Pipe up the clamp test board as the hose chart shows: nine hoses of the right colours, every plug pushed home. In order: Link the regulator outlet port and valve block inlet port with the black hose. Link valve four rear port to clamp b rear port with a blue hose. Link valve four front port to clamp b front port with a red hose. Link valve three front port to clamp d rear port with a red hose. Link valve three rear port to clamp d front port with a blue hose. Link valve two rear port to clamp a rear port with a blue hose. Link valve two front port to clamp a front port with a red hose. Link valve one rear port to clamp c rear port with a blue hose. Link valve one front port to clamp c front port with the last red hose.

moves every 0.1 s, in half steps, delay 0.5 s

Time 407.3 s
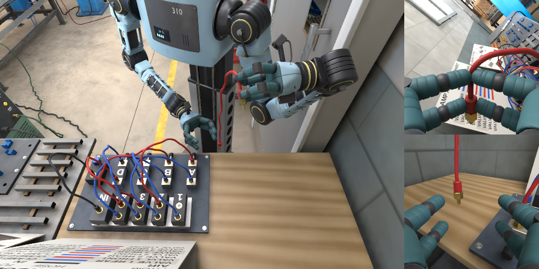C550 R492663382554504416416500446061t519462631i519538631m481538631r481462631e414641484 L510577345401503484492577563000t519507608i519492607m481488608r481511608e545638393

hold
hold
hold
hold
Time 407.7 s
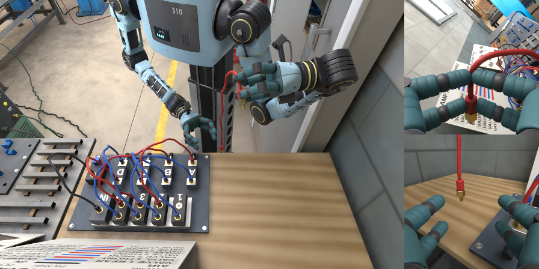C550 R492663382554504416416500446061t519462631i519538631m481538631r481462631e414641484 L510577345401503484492577563000t519507608i519492607m481488608r481511608e545638393

hold
hold
hold
hold
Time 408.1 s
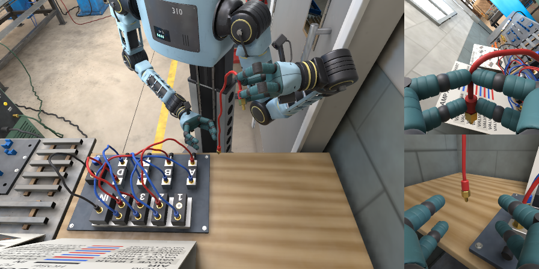C550 R492663382554504416416500446061t519462631i519538631m481538631r481462631e414641484 L510577345401503484492577563000t519507608i519492607m481488608r481511608e545638393

hold
hold
hold
hold
